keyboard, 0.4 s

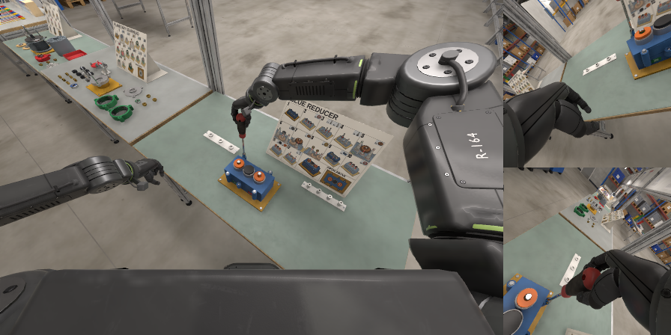R -33 405 464, 0 100 0, -72 0 70, 24, tips 10 21 104, 21 59 106, 5 56 104, -8 36 47, -18 35 42. L -322 508 296, 0 100 0, -17 0 -99, 10, tips 13 -24 105, 13 -56 106, 5 -37 62, -9 -34 55, -18 -33 50. Base. Head 0 56. Camera 1550, 0 83 56, 100 0 0

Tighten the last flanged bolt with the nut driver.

R> e4 x15 thumb -1 -1 0 L> x1
